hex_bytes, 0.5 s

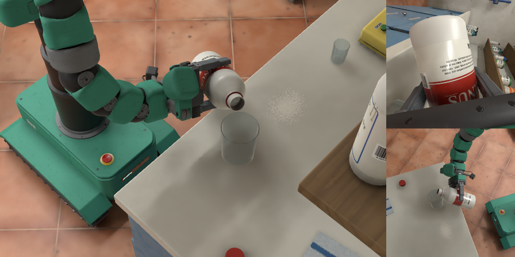R 53 1063 815, 86 23 45, -1 -88 47, 79. Camera 1171, -1 84 55, 100 1 0

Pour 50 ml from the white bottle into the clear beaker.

800800800800800800608
